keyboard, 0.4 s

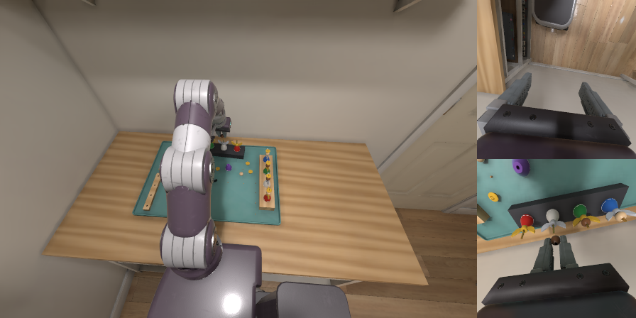R -77 658 663, 5 94 34, -99 0 14, 17. L -468 521 -132, 0 100 0, -7 0 -100, 94. Base. Head -86 52. Camera 1596, 0 79 61, 100 0 0

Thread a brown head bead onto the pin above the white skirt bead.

R> d3 f3 s1 x2
